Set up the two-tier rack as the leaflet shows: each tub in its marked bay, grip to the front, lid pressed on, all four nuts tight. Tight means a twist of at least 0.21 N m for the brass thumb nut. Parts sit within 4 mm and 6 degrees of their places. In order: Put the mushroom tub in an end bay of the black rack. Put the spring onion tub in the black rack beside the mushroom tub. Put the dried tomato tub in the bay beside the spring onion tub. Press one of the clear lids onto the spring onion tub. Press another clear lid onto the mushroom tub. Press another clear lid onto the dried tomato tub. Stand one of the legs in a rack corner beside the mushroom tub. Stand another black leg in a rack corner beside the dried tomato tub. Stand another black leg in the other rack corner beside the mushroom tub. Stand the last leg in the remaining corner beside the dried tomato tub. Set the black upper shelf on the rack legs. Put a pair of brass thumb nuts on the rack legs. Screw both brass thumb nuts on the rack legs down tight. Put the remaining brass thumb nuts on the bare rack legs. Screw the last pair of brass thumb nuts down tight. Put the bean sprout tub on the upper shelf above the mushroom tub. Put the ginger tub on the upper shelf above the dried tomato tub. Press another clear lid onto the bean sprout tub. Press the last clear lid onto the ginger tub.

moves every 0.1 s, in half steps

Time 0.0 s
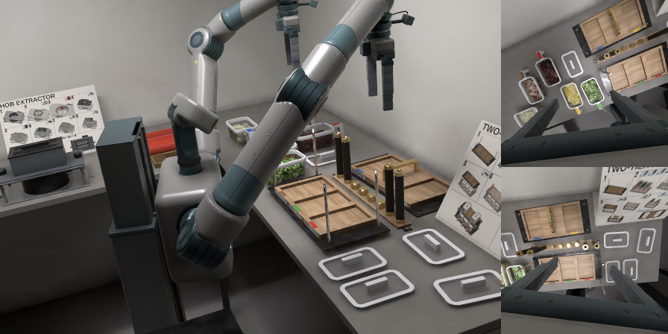C523 R572614610500600500508500400128e517587560 L522609712500600500508500400128e449582727

R497498496 L498498498
hold
R498500498
Re504498497 L497498496
hold
Re504488489 Le499492506
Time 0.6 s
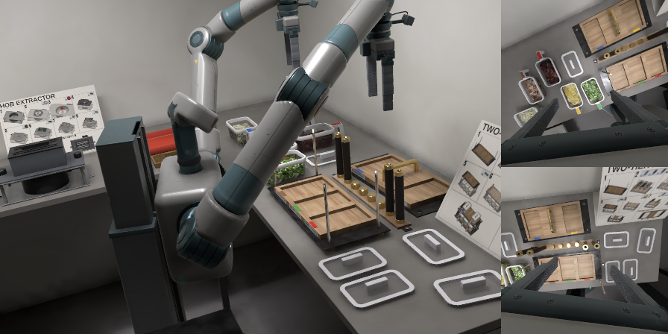C523 R572614611500600500508500400128e517587559 L522609712500600500508500400128e449582727

Re504486487 Le499490508
Re505480483 Le500488510
R497500496e505480483 L498500498e498486512
Re507478481 Le498486512
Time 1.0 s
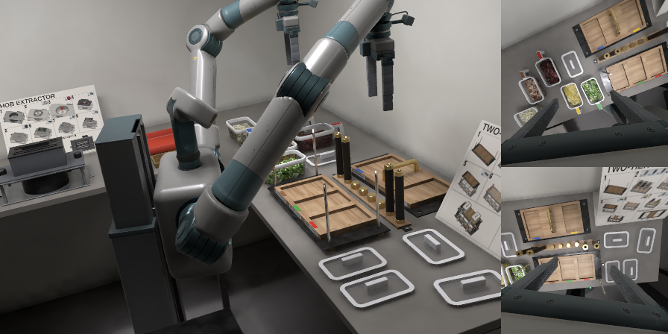C523 R572614611500600500508500400128e517583556 L522609712500600500508500400128e448580729

Re507476481 Le498484514
Re509474480 Le498482514
Re509470478 Le499478516
Re509468478 Le497478517
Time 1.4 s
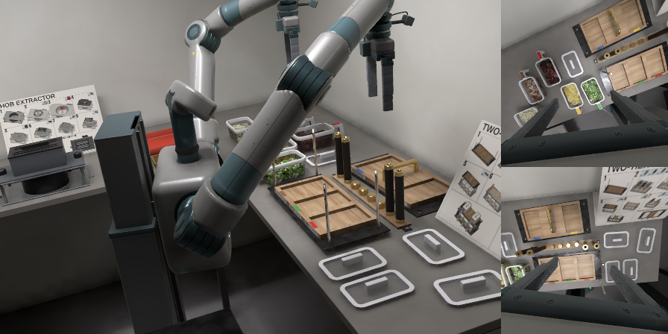C523 R572614611500600500508500400128e518579552 L521609712500600500508500400128e447577731

Re509466478 Le497476519
Re511466478 Le497474519
Re511464480 Le497472519
Re511462480 Le499472520
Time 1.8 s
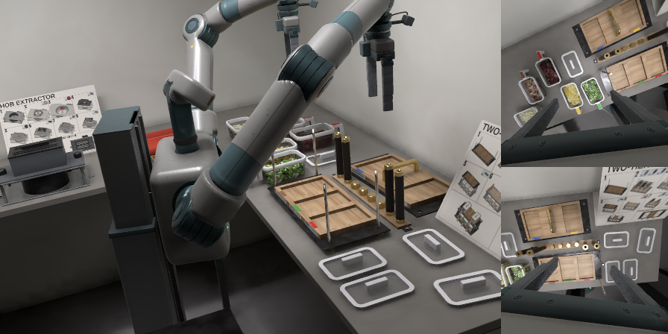C523 R572614610500600500508500400128e519572548 L521609712500600500508500400128e446572734

Re511462480 Le499470520
Re513460480 Le499470520
Re513460482 Le500468522
Re513460482 Le500468522
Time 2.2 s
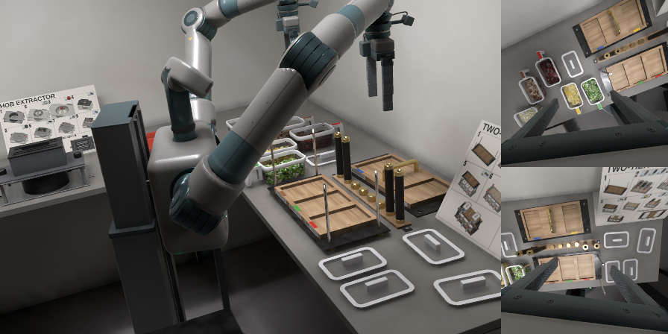C523 R572614611500600500508500400128e521565545 L522609712500600500508500400128e445567738

Re514460484 Le501468520
Re514462486 Le501468520
Re514462488 Le503468520
Re514462488 Le503468520
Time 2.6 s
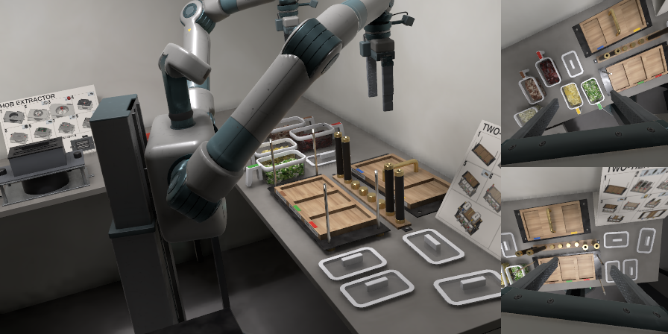C523 R572614610500600500508500400128e523558542 L521609712500600500508500400128e444562741

Re514462490 Le503468520
Re514462490 Le505468517
Re515464491 Le505468517
Re515464493 Le505468517
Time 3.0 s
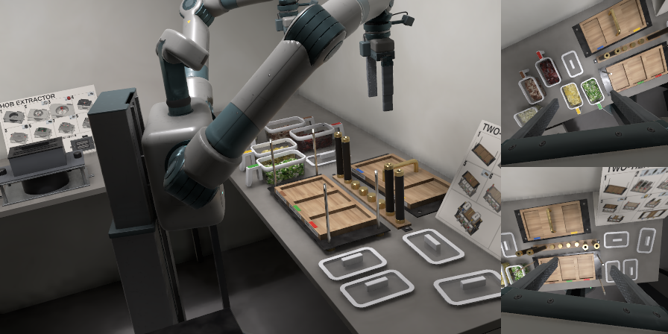C523 R572614610500600500508500400128e525551539 L521609712500600500508500400128e444556745

Re515464493 Le507468517
Re515464493 Le507468517
Re515464495 Le507468517
Re515466495 Le509468515
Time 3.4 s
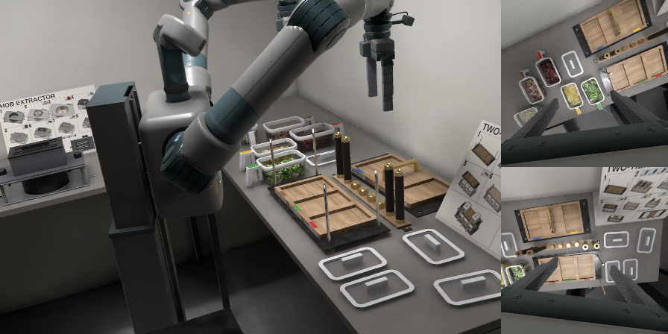C523 R572614610500600500508500400128e527544538 L521609712500600500508500400128e445551747

Re516466497 Le509468515
Re516466497 Le509468515
Re516466499 Le510468514
Re516466499 Le510468513
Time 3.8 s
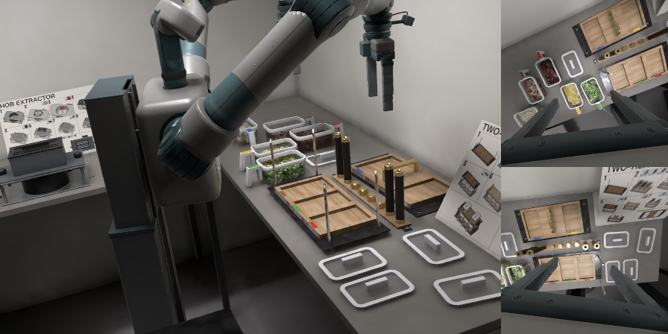C523 R572614610500600500508500400128e529538537 L521609712500600500508500400128e445545750

Re516468499 Le510468513
Re516468501 Le510468513
Re516468501 Le512468512
Re517468503 Le512468512
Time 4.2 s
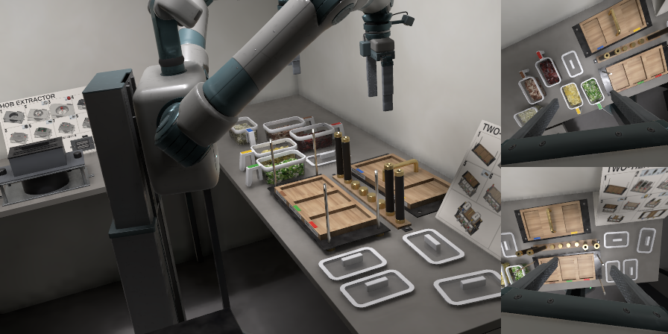C523 R572614610500600500508500400128e531532537 L521609712500600500508500400128e447540752

Re517468503 Le512468512
Re517468503 Le512466510
Re517468503 Le514466510
Re517470505 Le514466510
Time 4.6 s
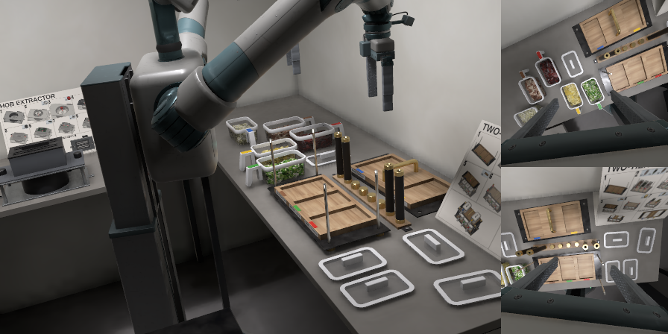C523 R572614611500600500508500400128e534526537 L521609712500600500508500400128e448534754

Re515474506 Le513472508
Re513478504 Le511474506
Re511482504 Le511478506
R498496498e511484504 L497496496e511480504
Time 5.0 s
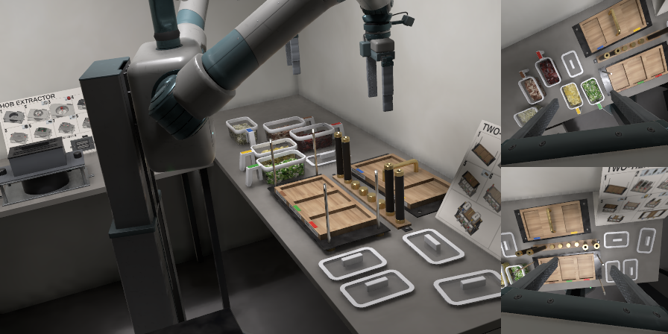C523 R572615610500600500508500400128e536521537 L521609712500600500508500400128e449529756

Re511486504 Le511482504
Re509488505 Le511484502
R497496496e509490505 Le509486503
Re507492503 L498496498
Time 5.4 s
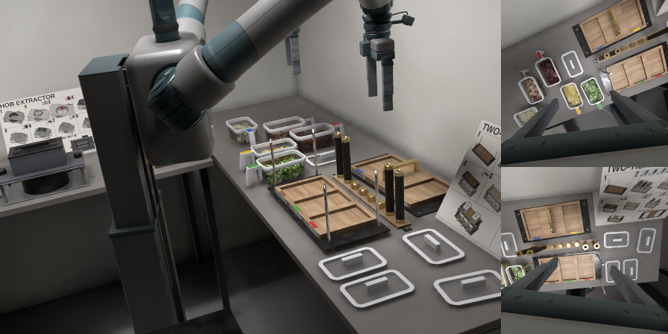C523 R572614611500600500508500400128e537518538 L522609712500600500508500400128e450527757

hold
Re507496503 Le506490501
L497496496
hold
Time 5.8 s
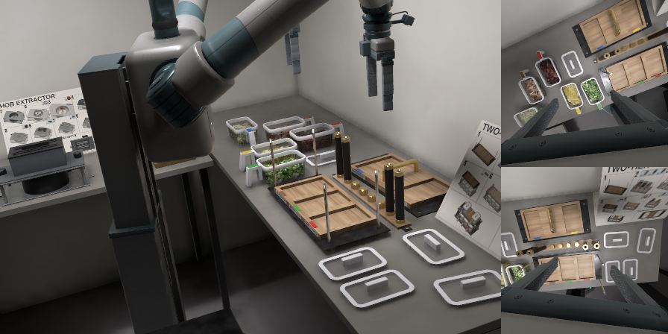C523 R572614610500600500508500400128e538517538 L522609712500600500508500400128e451525757

hold
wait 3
L499498492498496498500
L500498486491492497500
L500498478485486496500e493508505
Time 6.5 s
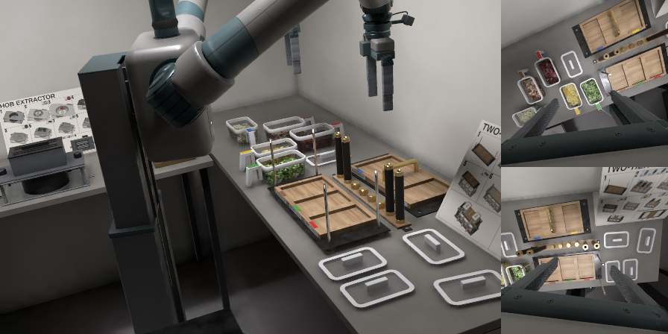C523 R572614610500600500508500400128e538517538 L522609711500600498510498400128e451525757

L501498469481480497500e491506506
L502496463477474496500e485508507
L504494453471468495500e481516509
L509488446463462494500e476522512
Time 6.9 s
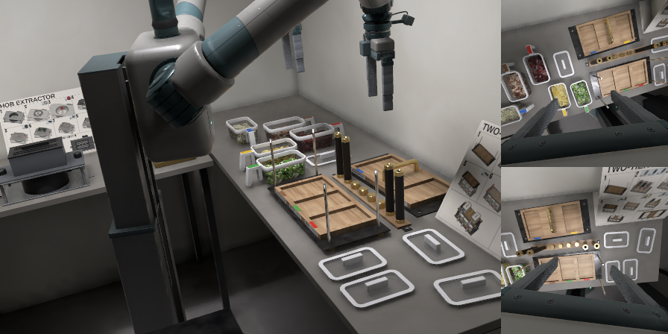C523 R572614610500600500508500400128e538517538 L522609706504599485523485404128e448527758

L514482439457456495500e474526514
L520476436451450496500e472528515
L526468433445444499500e472536517
L533456432439440502500e471542519
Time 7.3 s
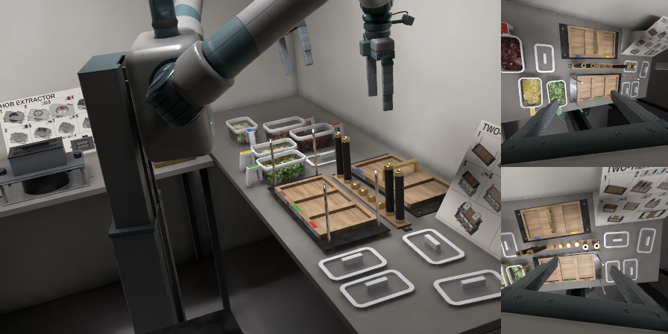C523 R572614611500600500508500400128e538517538 L526606695514591461548460422128e442532761

L541444430432436505500e471550521
L550432435426432508500e471554521
L558420444419428511500e471560521
L566410457413428516500e475562520
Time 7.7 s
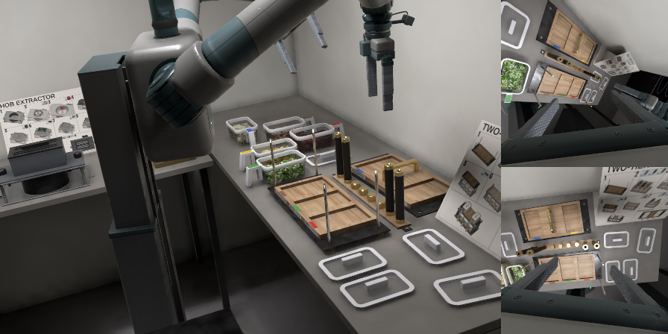C523 R572614610500600500508500400128e538517538 L534595685531570436573439469128e437540764

L572400472406426521500e477568520
L580396491399428527500e483578521
L583394511392428534500e485584521
L586400530387430539500
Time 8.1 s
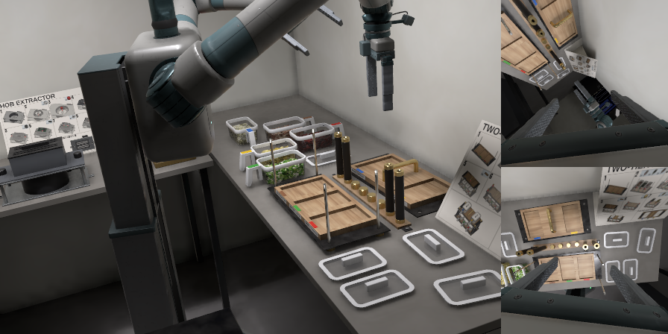C523 R572614610500600500508500400128e538517538 L547578682554535424581454536128e433551767

L589410550382434544500
L592426566378436548500
L592448580375440553500
L591474588371444556500
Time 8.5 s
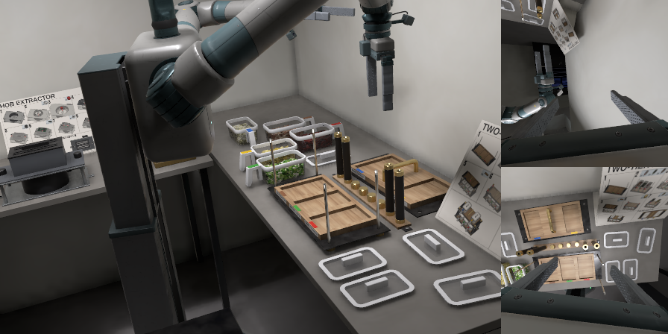C523 R572614611500600500508500400128e538517538 L563565692577503436562519576128e434564770

L588504591370448560500
L585536585369450564500
L579568572371452568500e557576501
L570598555374454569500e566570495
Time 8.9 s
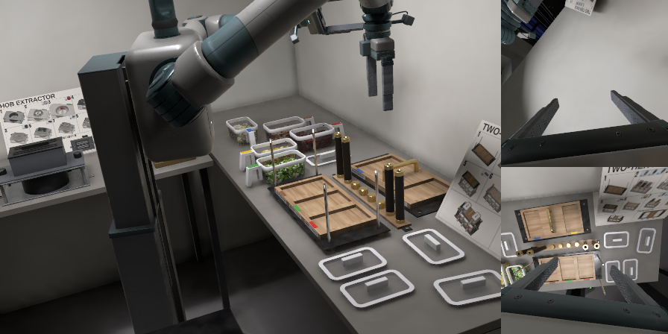C523 R572614611500600500508500400128e538517538 L579569708593497464520586546128e440578770

L558616535380456570500e572558492
L546624523388458571500e573546490
L534608523403460566500e563530492
L525584528421464562500e554514493
